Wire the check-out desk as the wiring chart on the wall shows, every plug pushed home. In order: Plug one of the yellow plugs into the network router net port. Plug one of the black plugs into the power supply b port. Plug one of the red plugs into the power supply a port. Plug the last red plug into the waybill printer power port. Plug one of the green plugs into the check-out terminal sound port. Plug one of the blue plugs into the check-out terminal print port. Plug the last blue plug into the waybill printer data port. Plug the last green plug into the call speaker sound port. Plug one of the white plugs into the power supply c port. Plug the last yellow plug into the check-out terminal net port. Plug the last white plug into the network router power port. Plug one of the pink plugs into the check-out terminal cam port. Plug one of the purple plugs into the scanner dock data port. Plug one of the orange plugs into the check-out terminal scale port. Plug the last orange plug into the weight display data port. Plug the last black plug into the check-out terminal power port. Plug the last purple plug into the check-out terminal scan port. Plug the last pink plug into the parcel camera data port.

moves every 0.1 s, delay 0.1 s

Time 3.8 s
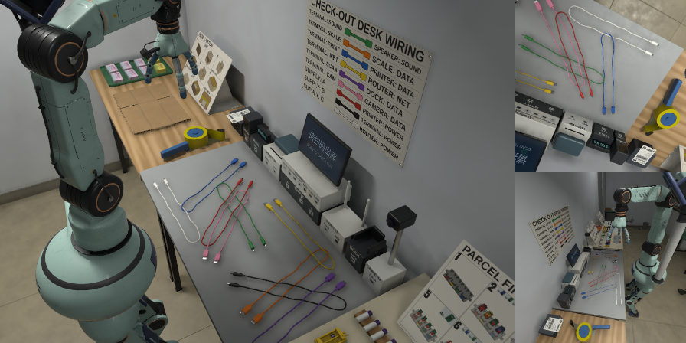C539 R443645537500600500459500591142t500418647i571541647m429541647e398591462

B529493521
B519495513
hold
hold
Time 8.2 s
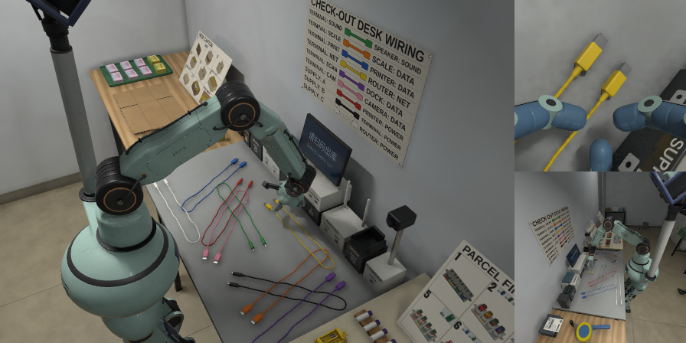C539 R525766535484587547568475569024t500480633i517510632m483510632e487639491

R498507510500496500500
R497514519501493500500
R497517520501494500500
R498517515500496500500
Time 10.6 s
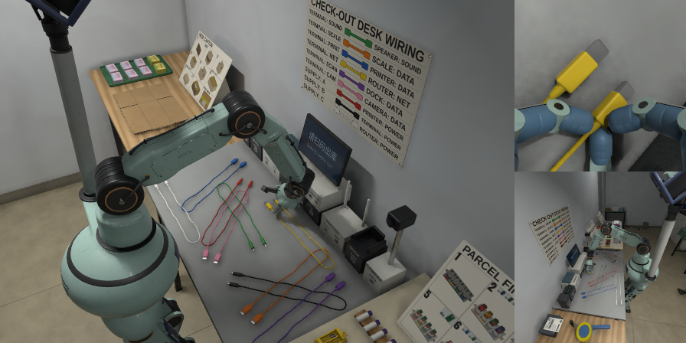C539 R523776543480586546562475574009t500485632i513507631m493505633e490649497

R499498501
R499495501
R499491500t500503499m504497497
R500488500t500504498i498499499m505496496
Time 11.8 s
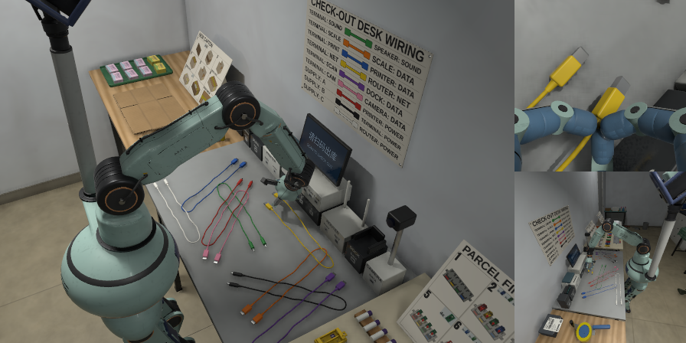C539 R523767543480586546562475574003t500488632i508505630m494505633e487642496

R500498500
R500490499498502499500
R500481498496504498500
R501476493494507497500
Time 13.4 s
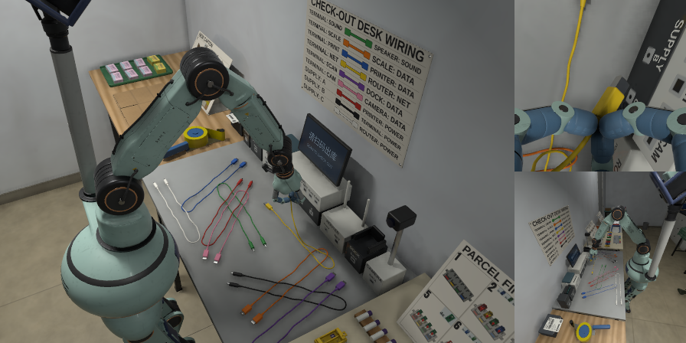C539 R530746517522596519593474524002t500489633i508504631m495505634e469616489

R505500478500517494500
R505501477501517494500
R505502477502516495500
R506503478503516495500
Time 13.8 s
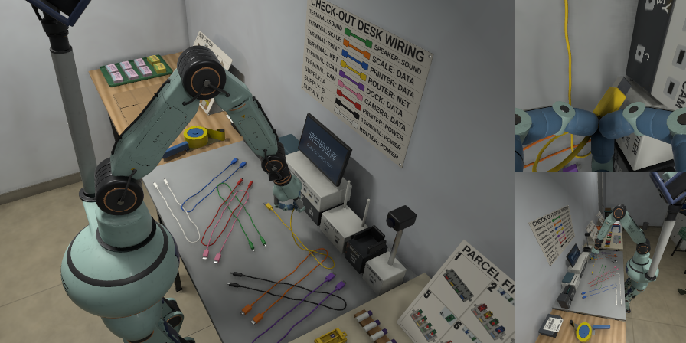C539 R533746507534593512594466499002t500489633i508504631m495505634e467614486

R506504479504515495500
R505506479505515495500
R505507478507515495500
R505509477508516496500
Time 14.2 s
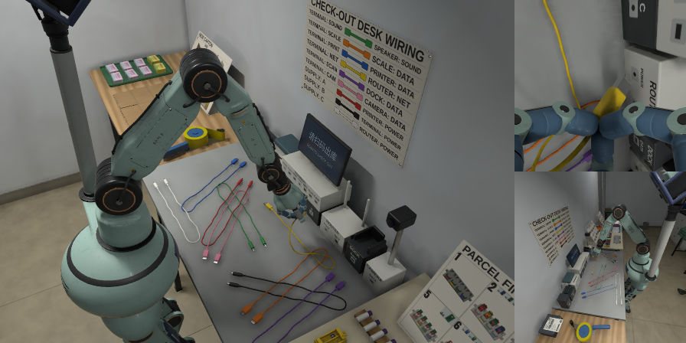C539 R536748498544590509588460476002t500489633i508504631m495505634e469614484

R505511477508516496500
R506513479508515497500t500506496i495498497m509493493
R506515480509515498500m508493493
R507518481510515497500
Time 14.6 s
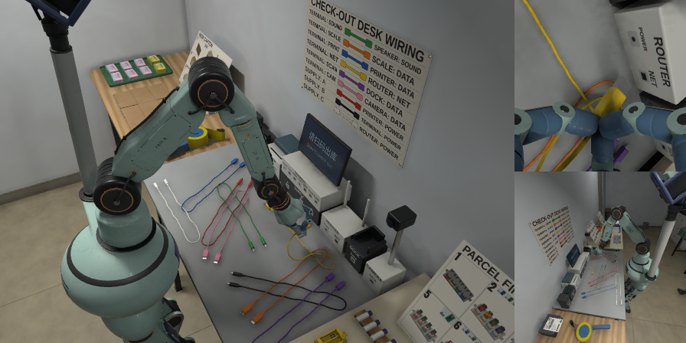C539 R538753489550586510578461451002t500489633i508504631m495505634e473617479

R508521482510515497500
R511523487511513498500m509493492
R514523493511510498500t500507495i494497496m510492491
R517522500508507498500t500506496i495498497m509493492
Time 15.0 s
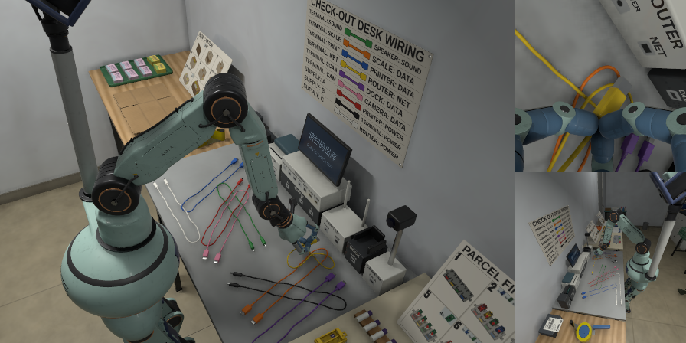C539 R543762482555582513564468430002t500489633i508503631m495505634e482626475

R518519507506504498500t500507495i494497496m510492491
R516513509t500508495i493497496m511492491
R514507508t500506496i495498497m509493493
R510502505m508493493
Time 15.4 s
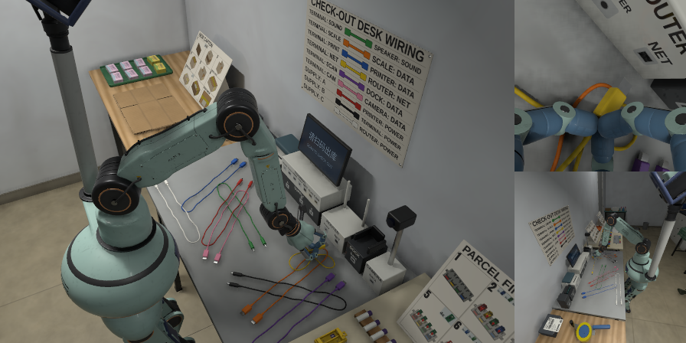C539 R550770485557580516559472424001t500490633i507503631m495505634e488635474

hold
hold
hold
hold
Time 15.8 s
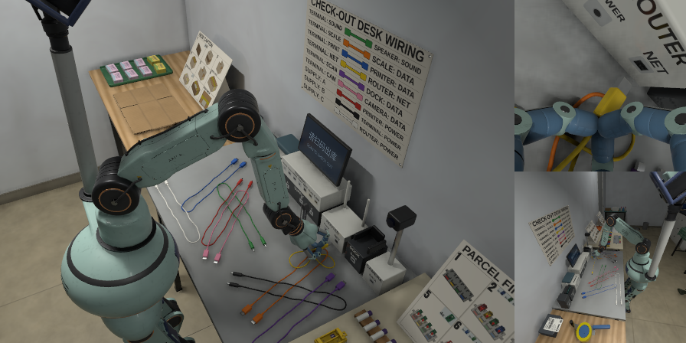C539 R552770486558580516559472425001t500490633i507503631m495505634e489636475

hold
R501500500
R503500501501500500500
R505500501
R505500501501500500500
R506500501
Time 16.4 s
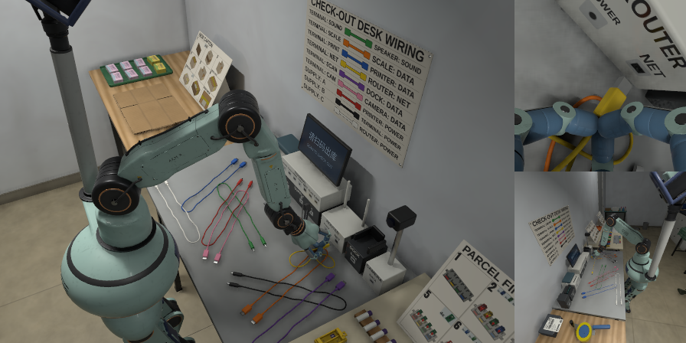C539 R553770486557580517559473424001t500490633i507503631m495505634e489637475

R506500501501500499500
R505500501501499499500
R505500501501499500500
R505500502
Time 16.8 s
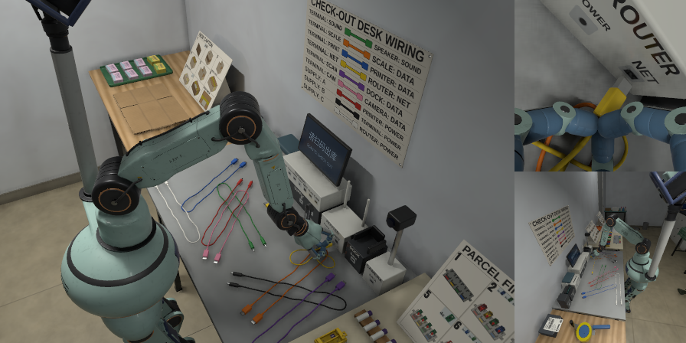C539 R556770486558580518560474424001t500490633i507503631m495505634e490638475

R505500502
R505500502
R505500503
R505500503i496499498
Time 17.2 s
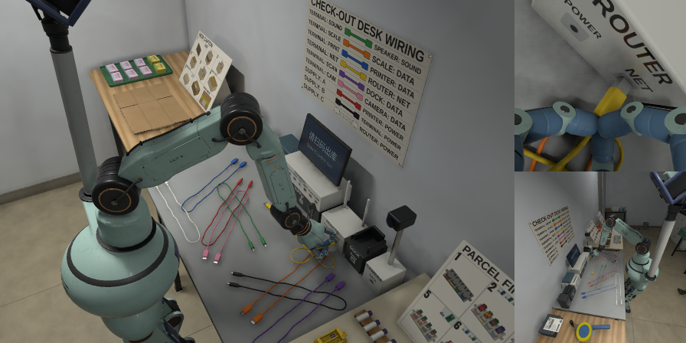C539 R558770487558580518560474424001t500490633i507502630m495505634e490638475

R506500503i495499497m509492492
R506500503t500507495i494498496m510492491
R507500503t500508495i493498496m511491491
R508500504
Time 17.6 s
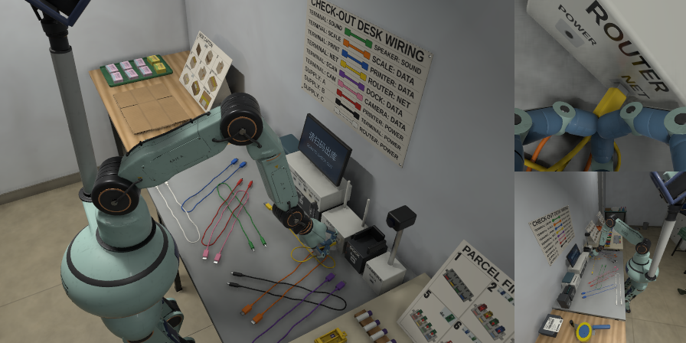C539 R559770488557580518560474424001t500489633i507502630m494505634e490639475

R509500505
R509500505
R509500504
hold
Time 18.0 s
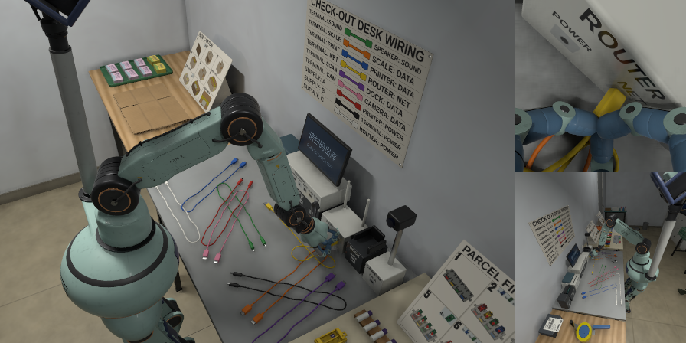C539 R560770489557580518560475424001t500489633i507502630m494505634e491639476

R501500500
hold
hold
hold
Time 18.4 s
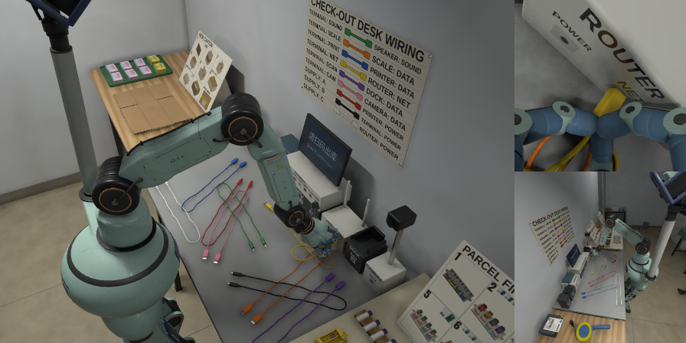C539 R560770489558580519560474424001t500489633i507502630m494505634e491639476

hold
hold
R500500500t500507495i495499496m510493491
R499500499t500503497i499502499m503497495
R497501499t500497499i504505502m495501498
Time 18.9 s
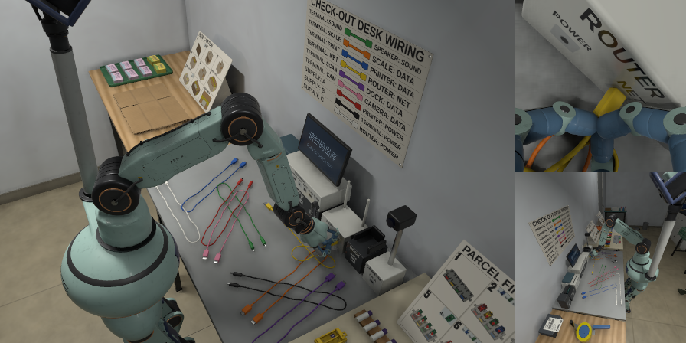C539 R560770489558580519560474424001t500489633i507502630m495505634e491639476

R496500498t500496499i506505502m492502498
R494499497t500495500m492502499
R494496497
R492490496498499500500m498501501
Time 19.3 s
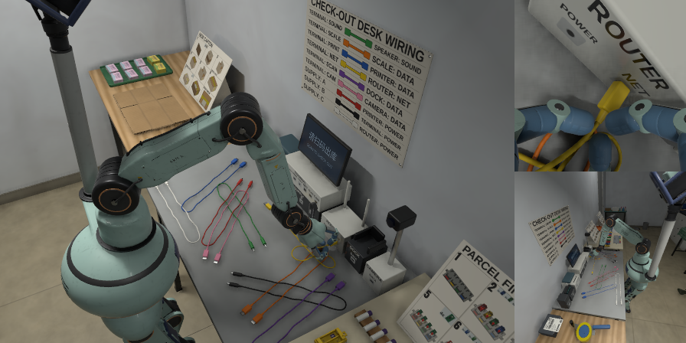C539 R558770488558580518560474424013t500485632i512507632m487507632e490639475

R489482494496497500500t500500501
R488480494493493500500t500501500
R488481494489489501500t500496500i504503500m496502500
R489484494488488502500
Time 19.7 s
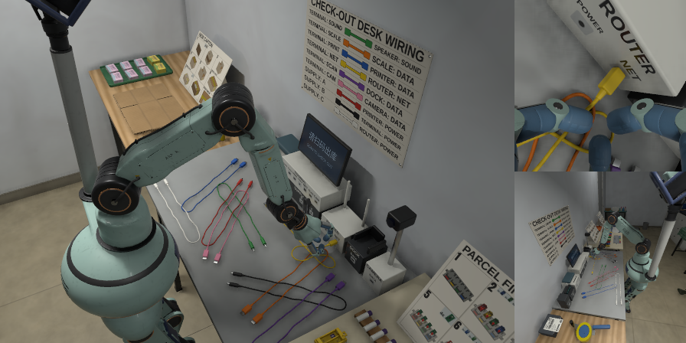C539 R554762485557581516565468431015t500485633i513507632m486508633e486632474

R489484495487487502500m497502500
R490486495487487501500
R489487496488486502500
R490487496488486503500
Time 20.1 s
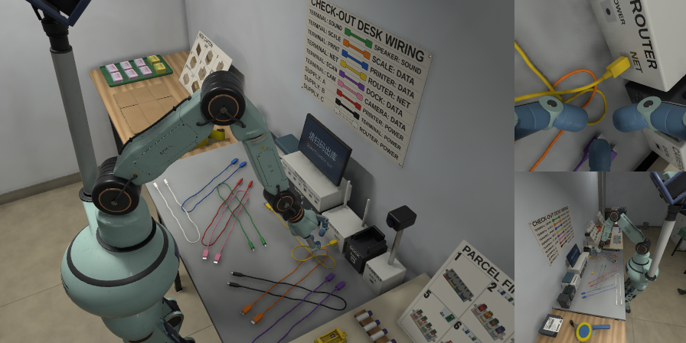C539 R549756483552585511578458453023t500480633i517510632m483510633e480624474

R490488495488486503500
R490490495488486503500
R490491495489486503500
R490492496490486504500
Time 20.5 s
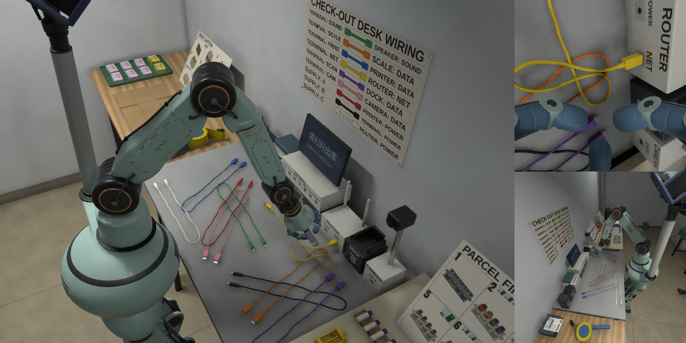C539 R544751480546588506587456479023t500480633i517510632m483510633e475619474

R489493495490486504500
R489494495490485505500
R489495494490485505500
R489496495491485505500
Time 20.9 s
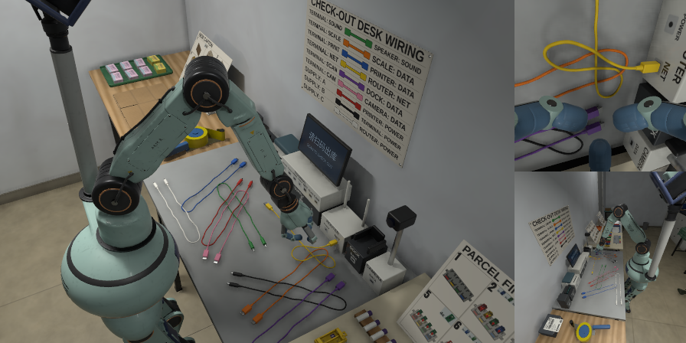C539 R539748478540592502592460506023t500480633i517510632m483510633e471615474

R489496495492485506500
R489497495492485507500
R489497495493485507500
R489498494494484507500
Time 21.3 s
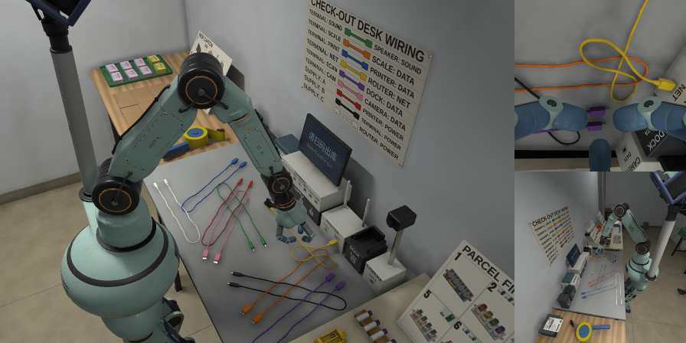C539 R533747476531595498590471532023t500480633i517510632m483510633e469613474

R489499494494484507500
R489499494494484507500
R489499495495484507500
R489500495496485508500
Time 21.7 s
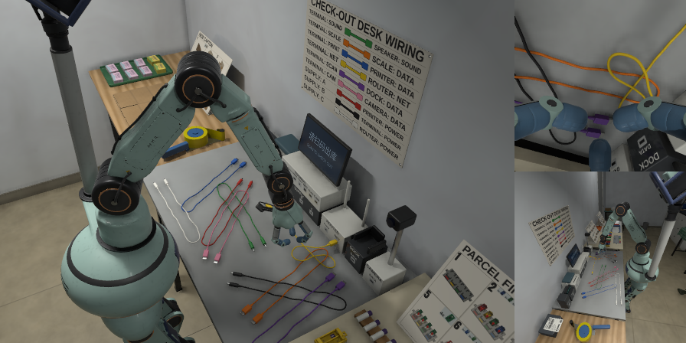C539 R528746473522598496582484556023t500480633i517510632m483510633e467611473

R489500494496485508500
R489501494497484508500
R489501494498484508500
R489501494498484509500
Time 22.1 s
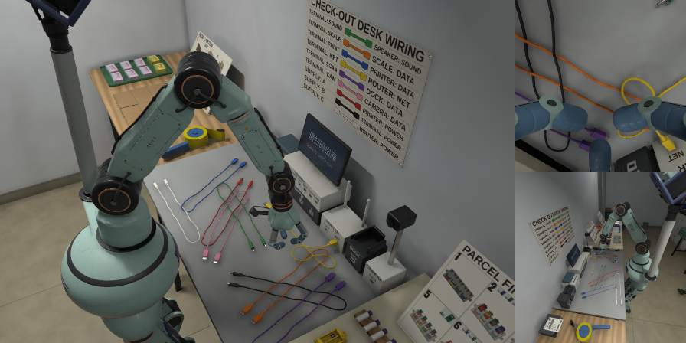C539 R523746471511599495567496574023t500480633i517510632m483510633e467611472

R489501494499484509500
R488502494500484509500
R488503494500484509500
R489504494501484509500
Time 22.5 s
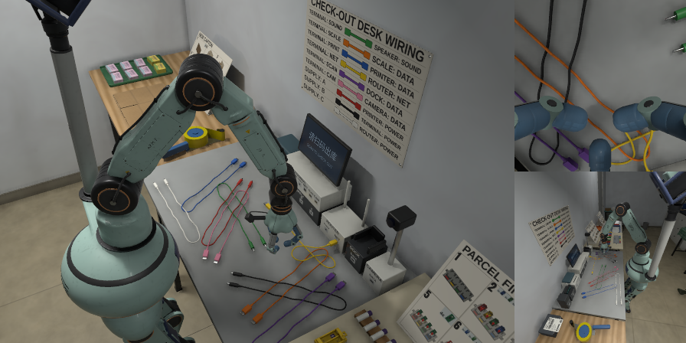C539 R517747468499600495546505589023t500480633i517510632m483510633e468612471

R489504494503485509500
R488505494504485510500
R488506494504485510500
R489507494504485509500
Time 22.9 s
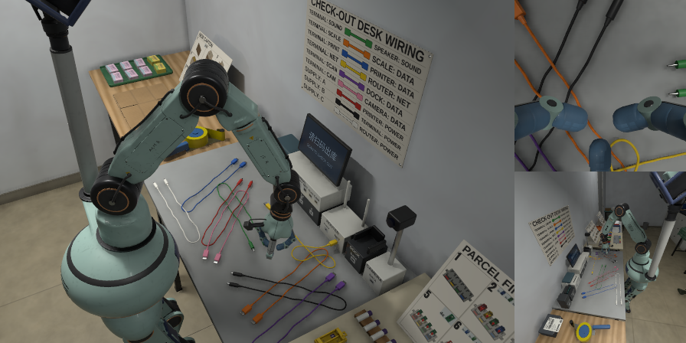C539 R511749465485599498523505597023t500480633i517510632m483510633e471614469

R489508493505486509500
R488509493507486510500
R489511494508486510500
R488512494508487509500
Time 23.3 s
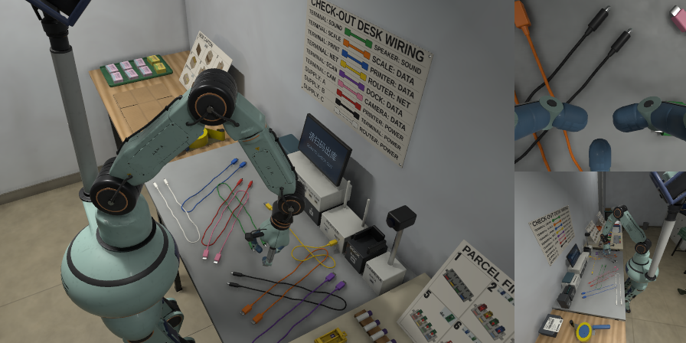C539 R506753462471596502500498600023t500480633i517510632m483510633e476619466

R488513495509488509500
R489514496509489509500
R491515497508490508500
R493514499507492506500
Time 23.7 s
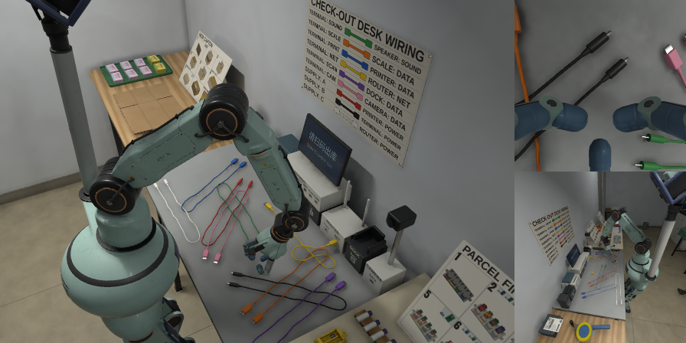C539 R500759461458590508484484597023t500480633i517510632m483510633e482626462

R494513500506494505500
R494513501504496503500
R495513501
R497508501
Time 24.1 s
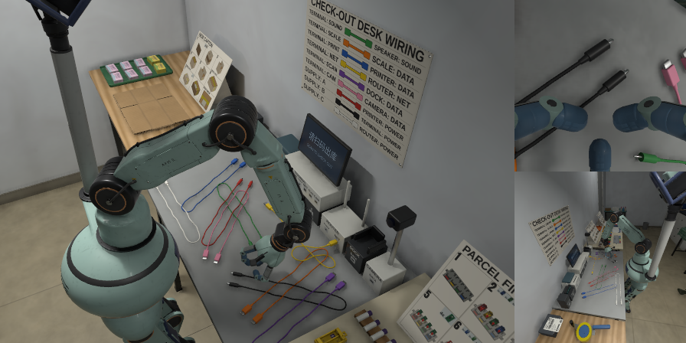C539 R497764461451587511477475594023t500480633i517510632m483510633e487633461

R499502500500500500500
hold
R500500500
R498501501
R490507503
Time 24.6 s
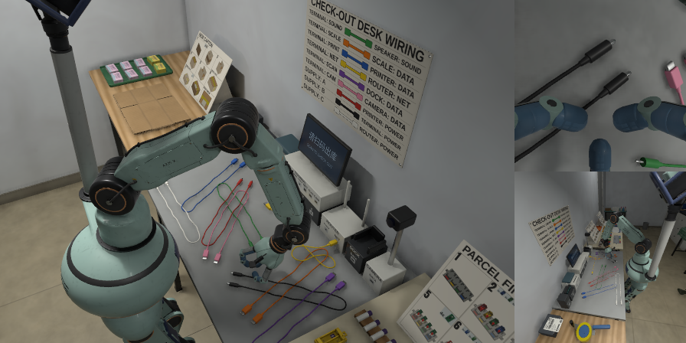C539 R497766461451587511477475594023t500480633i517510632m483510633e488634460

R482513505500501500500
R481516505
R485517504
R491516502
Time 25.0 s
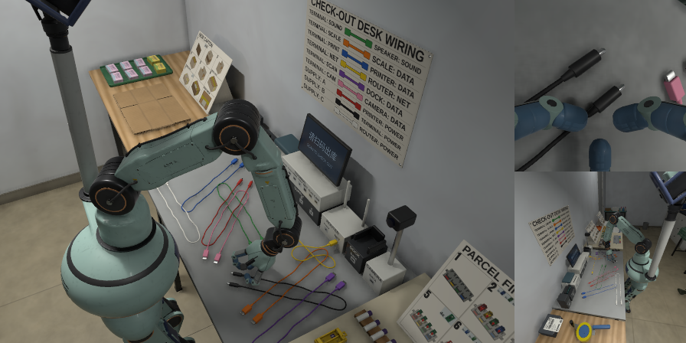C539 R490771463451587512478475594023t500480633i517510632m483510633e489635461

R496512501
R499506500
hold
hold
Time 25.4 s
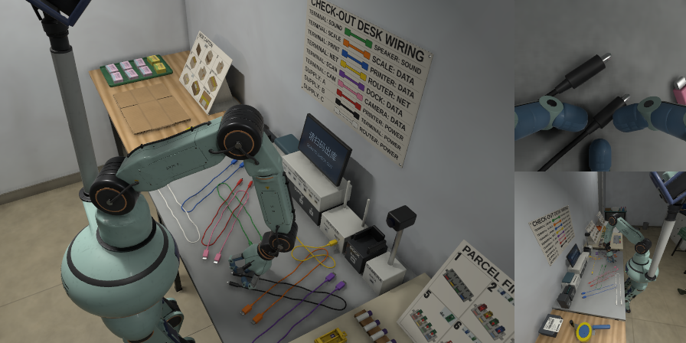C539 R488776463451587511478475594023t500480632i517510632m483510633e491639461

hold
hold
R500502500t500505500i496497500m504497500
hold
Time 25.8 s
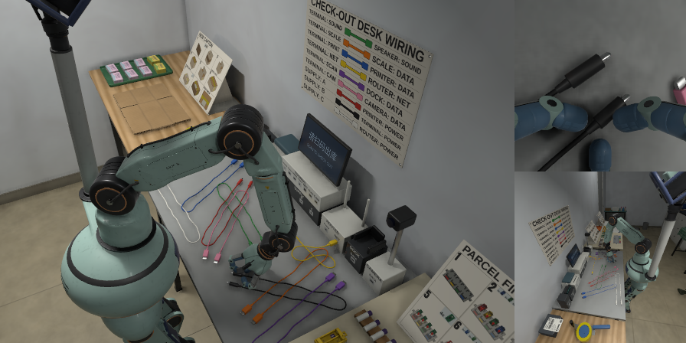C539 R488776463451587511478475594023t500481632i517510632m483510633e491639461

R500503499t500505500i496497500m504497500
Rt500504500i496498500m504498500
Rt500504500i499500500m504498500
Rt500504500i500501500m504498500
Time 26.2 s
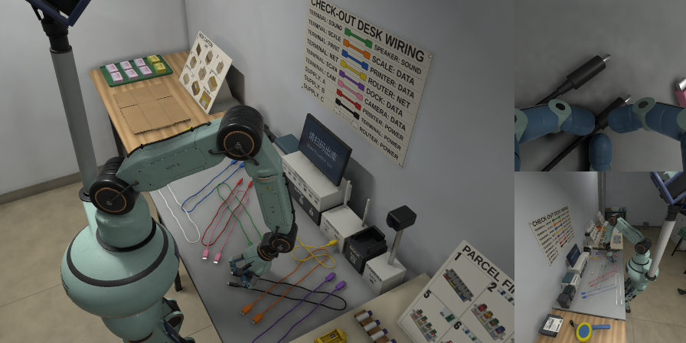C539 R488776463451587511478475594012t500487632i514507632m488507633e491639461

Rt500499500m504497500
R500502500m504497500
Rt500501500m501499499
Rt500504499i496498498m503498497
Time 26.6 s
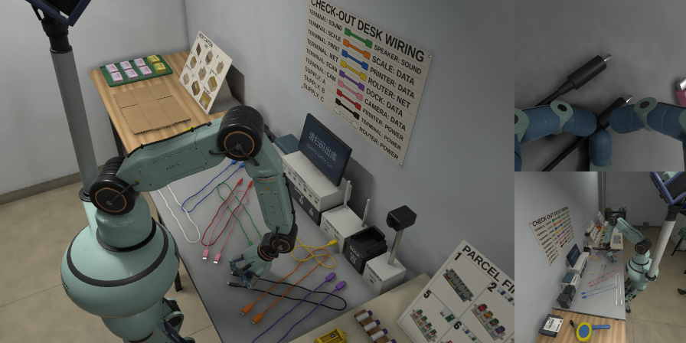C539 R488776463451587512478475594010t500488632i515508632m492505633e491639461

Rt500504498m504498496
Ri495498498
Rt500503498
hold
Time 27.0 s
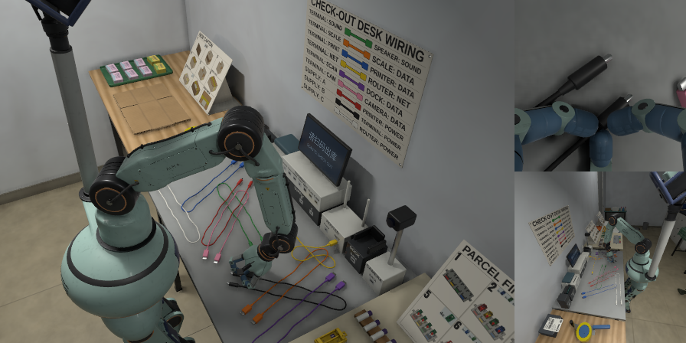C539 R488776463451587512478475594007t500489632i513507631m492505632e491639461

R499498500
R499494500
R500490500t500503498i498499499
R500488500t500504498i498498499m505496496
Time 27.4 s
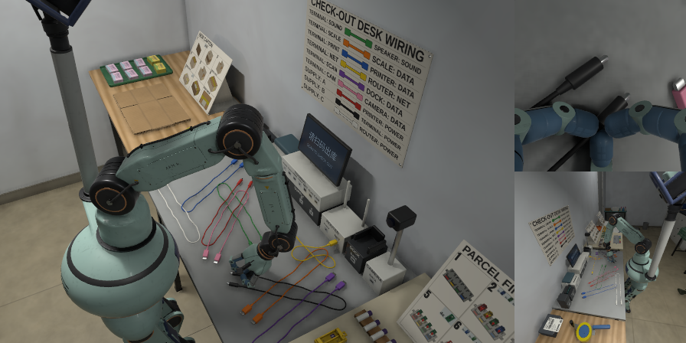C539 R488775463451587512478475594006t500489632i511507630m492506632e491638461

R500487500i497498499m506496496
R500487500
R500488500t500505497m506495495
R500490500
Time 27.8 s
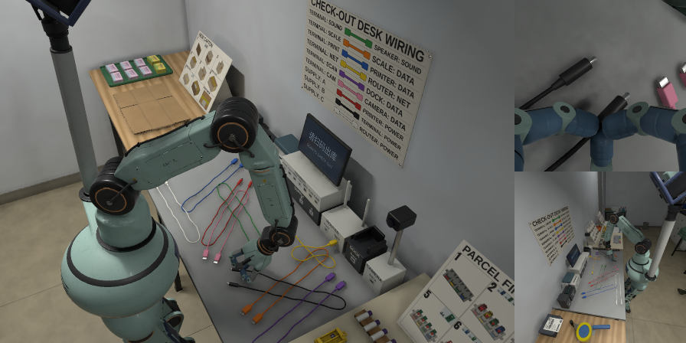C539 R488769463452587512478475594004t500490632i509505629m492506633e488634461

R500495500
hold
hold
R500493500498502499500
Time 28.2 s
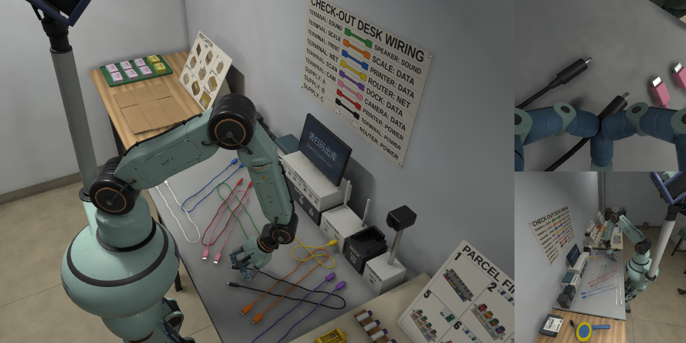C539 R488767463451587512478475594004t500490632i509505629m492506633e486632461

R500485501496505497500
R501480505494508494500
R503478510493510492500
R505480514492511491500
